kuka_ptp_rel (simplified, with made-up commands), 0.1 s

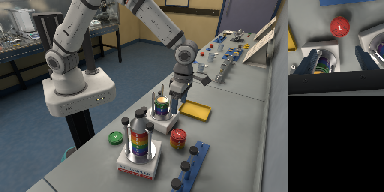R joints -38 34 96 0 50 14, 503 351 202, 0 0 -100, 42 -91 0, 79. Torso joints 556. Base. Camera 896 -47 613, -72 42 -56, 51 86 0

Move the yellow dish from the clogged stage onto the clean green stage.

PTP_REL {A1 -1.69, A2 -2.64, A3 2.08, A4 -0.01, A5 0.57, A6 1.69}
